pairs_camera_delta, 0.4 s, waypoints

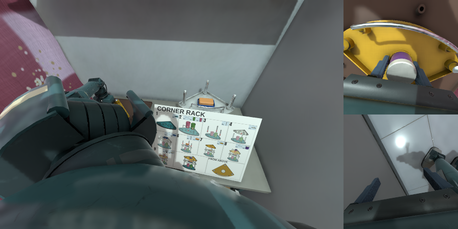R 236 927 419, 3 71 71, -94 -22 26, 110. L -425 -28 802, 0 70 72, -99 -11 11, 58. Base. Head 52 46. Camera 1389, 0 -70 -72

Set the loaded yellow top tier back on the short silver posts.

R: position x=+0 y=+0 z=+0 | L: position x=+0 y=-35 z=-34 grip=-10 | base forward=+0 left=+0 turn_left=+0.0
